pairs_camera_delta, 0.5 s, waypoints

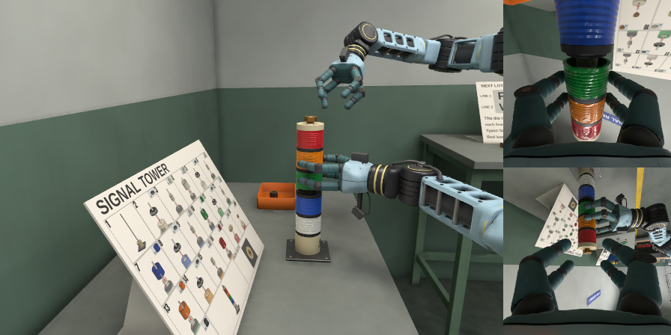R 201 -166 855, -41 81 -42, 82 12 -56, 42, tips 18 -29 131, 19 29 131, -19 29 131, -19 -29 131. L 132 4 784, -81 -13 57, -58 22 -78, 52, tips 19 33 131, 19 -35 131, -19 -34 131, -19 34 131. Base. Camera 407, -2 -97 -25

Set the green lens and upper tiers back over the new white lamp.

R: position x=+0 y=+0 z=+0 grip=+1 index index_x=+0 index_y=+0 index_z=+0 middle middle_x=+0 middle_y=+0 middle_z=+0 ring ring_x=+0 ring_y=+0 ring_z=+0 | L: position x=+0 y=+13 z=+4 rotation rx=+0.1 ry=+0.0 rz=+0.0 grip=-15 thumb thumb_x=+0 thumb_y=-17 thumb_z=-4 index index_x=+1 index_y=+25 index_z=-6 middle middle_x=+0 middle_y=+25 middle_z=-7 ring ring_x=+1 ring_y=-26 ring_z=-7 | base forward=+0 left=+0 turn_left=+0.0
